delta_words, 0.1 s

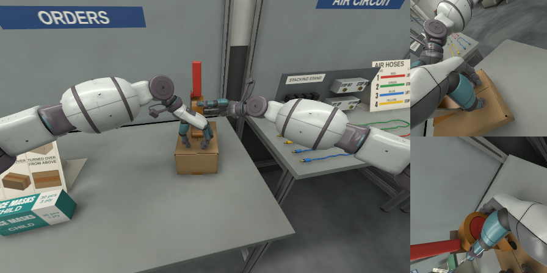R -18 334 644, -100 -1 1, 1 62 78, 107, tips 21 -11 153, 30 120 156, 6 113 155. L -39 422 493, -1 100 0, -100 -1 1, 39, tips 21 -28 153, 30 -88 154, 6 -88 154. Base. Head 0 38. Camera 567, 0 61 79, 100 0 0

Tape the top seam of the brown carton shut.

R down 2 near 7 tipaway 1 close 15t497531504i499487502m501491499 L left 1 down 11 tipleft 1 open 6t499503500i500494501m500500500 B500500500 E501500
